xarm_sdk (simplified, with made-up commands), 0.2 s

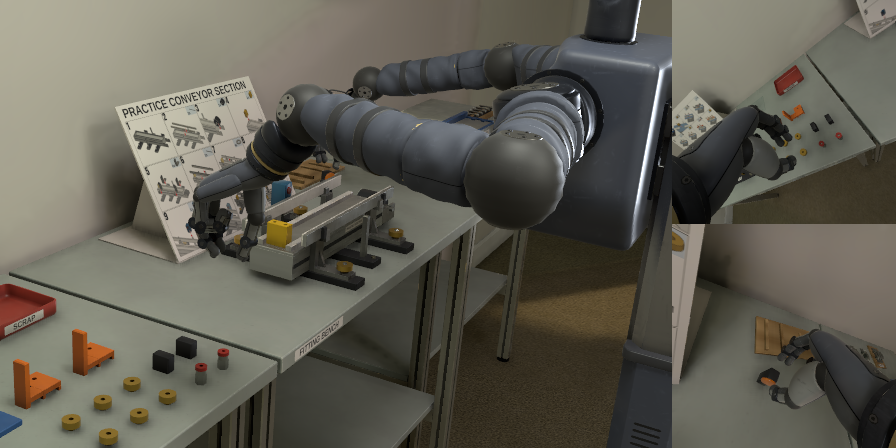R 729 -464 79, 0 0 -100, 90 -43 0, 39, tips 15 20 124, 23 73 125, 7 74 125, -10 40 66, -21 39 60. L 392 432 221, 0 0 -100, -100 -9 0, 21, tips 15 -28 125, 24 -65 125, 6 -64 125, -10 -40 66, -21 -39 60. Base. Camera -268 1424 684, 43 -84 -33, -88 -48 7
right.set_servo_cartesian([728.7, -463.9, 78.5, -180.0, -0.3, 64.3])
right.set_gripper_position(347)
right.move_thumb(15.1, 19.6, 124.4)
right.move_index(23.4, 73.4, 125.3)
right.move_middle(6.7, 74.0, 125.3)
right.move_ring(-9.9, 40.5, 66.2)
right.move_little(-21.4, 38.8, 59.5)
left.set_servo_cartesian([391.5, 431.7, 221.4, -180.0, -0.1, -84.6])
left.set_gripper_position(188)
left.move_thumb(14.6, -28.4, 124.6)
left.move_index(23.5, -64.8, 125.3)
left.move_middle(6.1, -64.4, 125.3)
left.move_ring(-9.9, -40.0, 66.1)
left.move_little(-21.1, -38.9, 59.5)
base.move(0.0, 0.0, 0.0)

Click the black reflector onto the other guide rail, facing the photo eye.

right.set_servo_cartesian([728.0, -464.4, 61.4, -180.0, -0.3, 63.8])
right.set_gripper_position(346)
right.move_thumb(15.1, 18.8, 124.4)
right.move_index(23.4, 73.8, 125.3)
right.move_ring(-9.9, 40.5, 65.7)
right.move_little(-20.8, 39.1, 58.9)
left.set_servo_cartesian([391.7, 431.7, 221.3, -180.0, -0.1, -84.6])
left.set_gripper_position(186)
left.move_thumb(14.7, -28.3, 124.6)
left.move_index(23.3, -64.4, 125.2)
left.move_middle(6.1, -64.3, 125.2)
left.move_ring(-9.9, -40.5, 65.5)
left.move_little(-20.9, -38.8, 59.6)
